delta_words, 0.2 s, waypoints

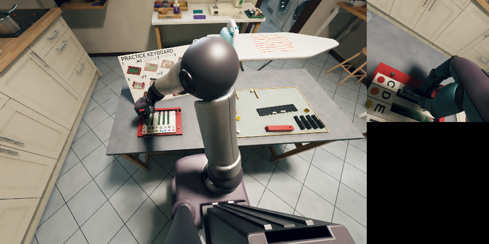R -217 585 379, -4 100 -4, -100 -4 7, 6, tips 15 34 124, 23 53 125, 7 56 125, -10 43 56, -22 41 51. Base. Head -4 60. Camera 667, 0 87 50, 100 0 0

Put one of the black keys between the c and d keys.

R left 1 down 6 tipnear 1 tipright 1 close 6t504513496i498492497m500496498r500499500l500500500
